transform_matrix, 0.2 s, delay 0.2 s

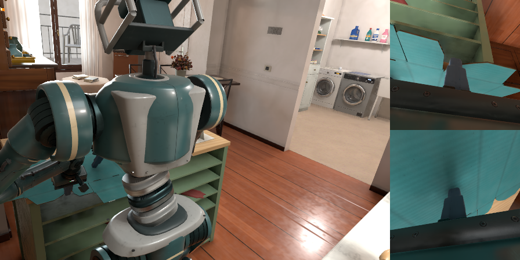R 529 -42 20, 35 38 -86, 0 91 41, 0. L 389 121 13, 43 0 -90, 0 100 0, 0. Base. Camera -579 383 663, 69 -63 -36, -65 -76 10
right matrix: -0.938 0.001 0.347 0.529 0.142 0.913 0.382 -0.042 -0.316 0.408 -0.857 0.020; gripper: 0.000
left matrix: -0.901 0.002 0.435 0.389 0.000 1.000 -0.004 0.121 -0.435 -0.004 -0.901 0.013; gripper: 0.000
base: 0.000 0.000 0.000

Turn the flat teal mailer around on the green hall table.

right matrix: -0.938 0.001 0.346 0.533 0.142 0.913 0.381 -0.041 -0.316 0.407 -0.857 0.019
left matrix: -0.844 0.001 0.537 0.444 0.001 1.000 0.000 0.152 -0.537 0.000 -0.844 0.016
